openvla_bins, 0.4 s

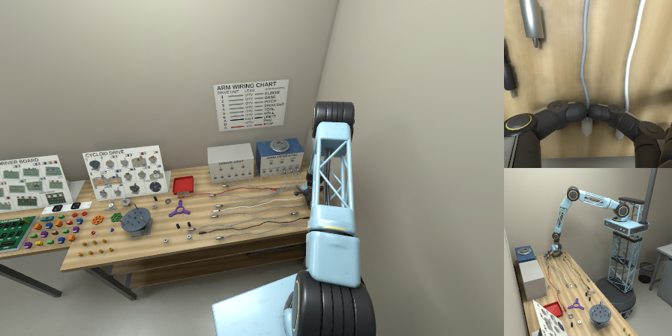R 341 213 1290, 7 65 75, -15 -74 66, 0, tips 0 -14 159, 30 125 157, 0 10 161, -30 124 157. Base. Camera 1075, 0 -70 -71

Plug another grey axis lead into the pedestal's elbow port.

128 128 128 128 128 128 0 128 129 128 128 126 130 128 127 128 128 124 131 128 128 128
